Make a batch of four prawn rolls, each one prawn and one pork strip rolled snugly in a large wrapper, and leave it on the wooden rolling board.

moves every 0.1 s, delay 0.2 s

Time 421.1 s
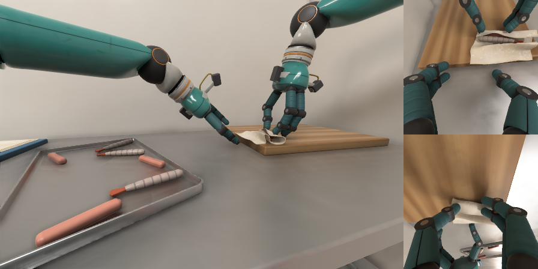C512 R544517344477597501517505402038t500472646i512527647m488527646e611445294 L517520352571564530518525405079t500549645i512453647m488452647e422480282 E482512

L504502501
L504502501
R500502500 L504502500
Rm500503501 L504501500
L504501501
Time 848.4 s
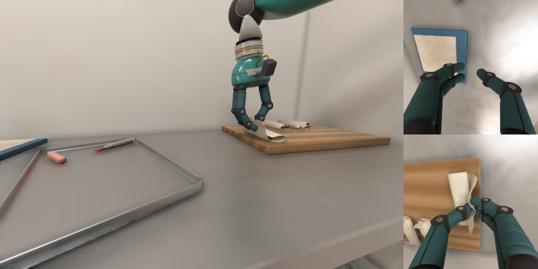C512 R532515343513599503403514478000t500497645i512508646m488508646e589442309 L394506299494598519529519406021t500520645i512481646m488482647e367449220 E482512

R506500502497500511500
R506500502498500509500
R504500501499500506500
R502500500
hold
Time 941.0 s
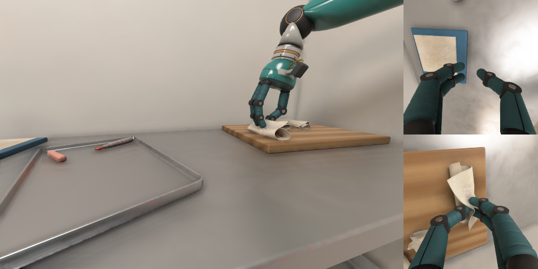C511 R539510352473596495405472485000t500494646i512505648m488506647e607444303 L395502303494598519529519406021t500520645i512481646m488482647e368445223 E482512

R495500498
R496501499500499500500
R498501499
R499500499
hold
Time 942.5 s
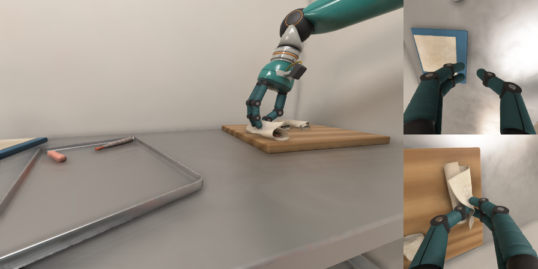C511 R537510352468595494407467484000t500494646i512505648m488506647e608445303 L395502302494598519529519406021t500520645i512481646m488482647e368445223 E482512

R498502500t500506497
R498502499m500496498
R498502499t500507497i500492497m500495498
R498502500
hold
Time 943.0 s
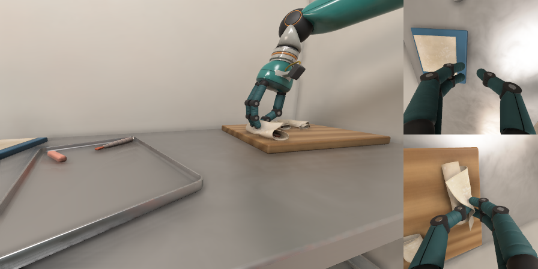C511 R536510352468594494407467483000t500494646i512505648m488506646e608445303 L395502302494598519529519406021t500520645i512481646m488482647e368445223 E482512

hold
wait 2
R499502499500500499500
R498501499500500498500
hold
R498501500500500499500
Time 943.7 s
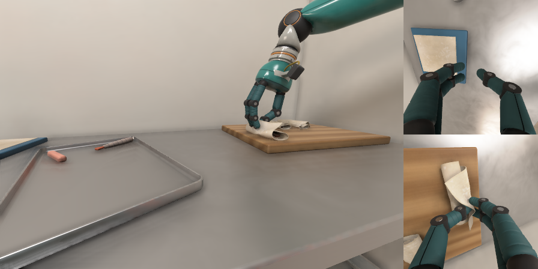C511 R535510352468595494407468483000t500495646i512505648m488506646e607445304 L395502303494598519529519406021t500520645i512481646m488482647e368445223 E482512

R498501499501500498500
R498501499
R498501500t500505498i500493497m500497499
Rt500504498i500494497
hold
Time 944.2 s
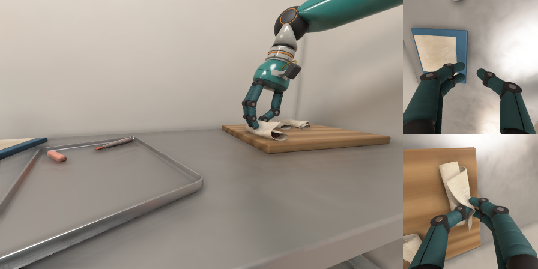C511 R534510351471596495406470483000t500494646i512505648m488506646e606444305 L395502302494598519529519406021t500520645i512481646m488482647e368445223 E482512

hold
hold
hold
R501499501e499496500
R501498502
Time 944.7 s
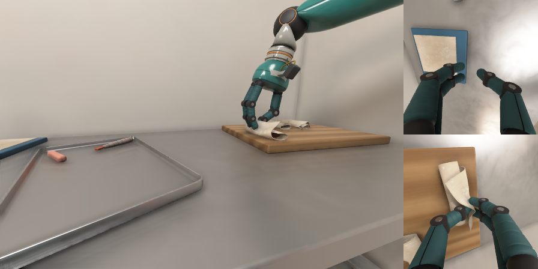C511 R534511351471596495406470483000t500494645i512505648m488506646e606444305 L395502303494598519529519406021t500520645i512481646m488482647e368445223 E482512

R500498502500499499500
hold
R500497500500499498500
R500497500500498498500
R499498500501498497500
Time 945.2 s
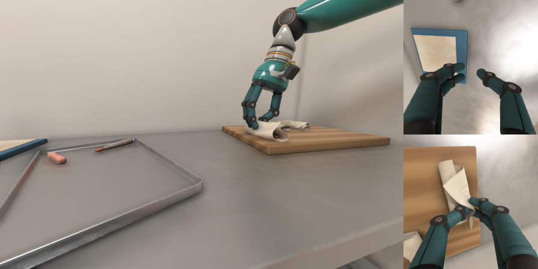C512 R534515348472596495406472483000t500494645i512505648m488506646e605448301 L394507299494598519529519406021t500520645i512481646m488482647e367449220 E482512

R499498499501498496500
R499498499501498496500
R500499500501498497500
hold
R500500500500500499500
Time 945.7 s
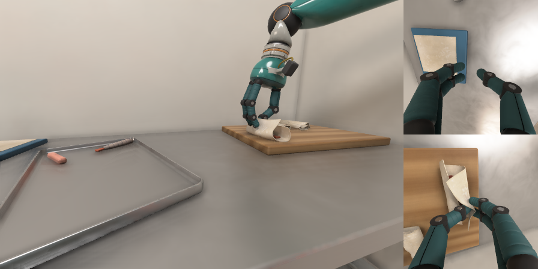C512 R534513348478597495405477479000t500494645i512505648m488506646e603447302 L395506299494598519529519406021t500520645i512481646m488482647e367449220 E482512

hold
hold
R498500499500500498500t500502499i500496498m500499499
R497500499501501497500t500493500i500506499m500508500
R496500499501502495500t500482500i500517499m500517500
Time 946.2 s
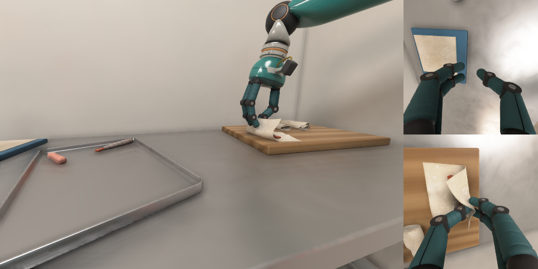C512 R534513348480598495405480478000t500494645i512505648m488506646e602447303 L395506299494598519529519406021t500520645i512481646m488482647e367449220 E482512

R496498498501502493500t500480500i500519499m500519500
R498496498501501494500i500517500
R500496499501501496500
R501496499501501498500t500497500
R501494498501501498500
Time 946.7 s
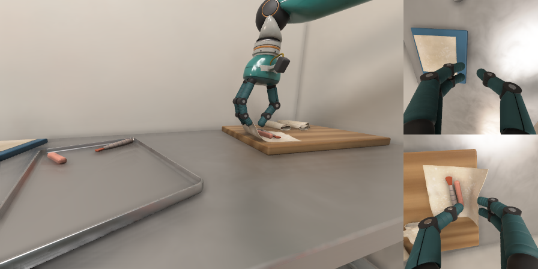C512 R533512347490599498403489480032t500475645i512523647m488524646e599445304 L394507299494598519529519406021t500520645i512481646m488482647e367449220 E482512

R501494498500501498500
R501494499500501498500
R502495500
R503495500500500499500
R503496500500500499500
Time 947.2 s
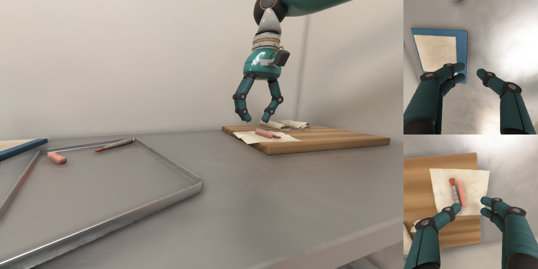C512 R534509346493600499402493482036t500473645i512526647m488526646e598444304 L394507299494598519529519406021t500520645i512481646m488482647e367449220 E482512

hold
R501499500
hold
hold
hold
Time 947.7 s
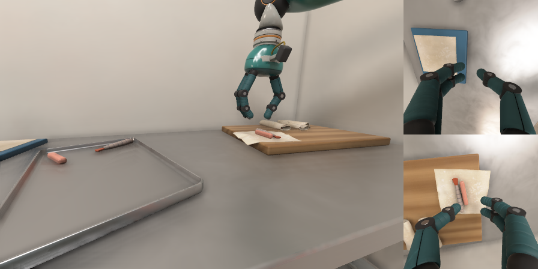C512 R535508346494600499402494482036t500473645i512526647m488526646e599443304 L395507299494598519529519406021t500520645i512481646m488482647e367449220 E482512

hold
R502501500500499499500
R504503499500498499500
R505505499501497498500
R506507499501496498500
R506509499500497498500
R506510499500497498500
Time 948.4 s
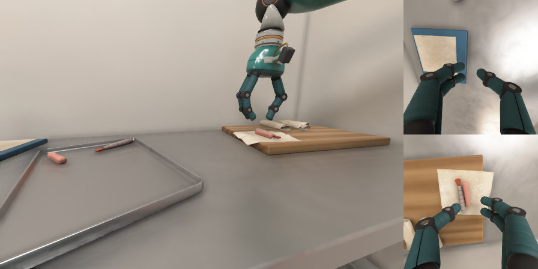C512 R536509346497600500402497479036t500473645i512526647m488526646e599444303 L395506299494598519529519406021t500520645i512481646m488482647e367449220 E482512

R504510500
R503509500501499499500
R502510499500499499500
R501511499500499499500e498499501
R501509500
